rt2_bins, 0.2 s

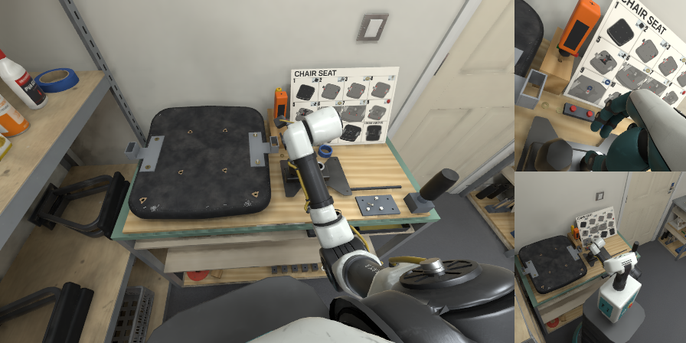R 491 -357 171, 5 -3 -100, 82 -57 6, 24, tips 15 27 124, 24 66 125, 6 66 125, -10 40 66, -21 39 60. Base. Head -20 50. Camera 72 -30 677, 59 -22 -78, -34 -94 0

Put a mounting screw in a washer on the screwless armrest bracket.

0 114 120 128 127 128 106 193 128 128 128 128 128 128 128 128 128 128 128 128 128 128 128 128 128 128 128 128
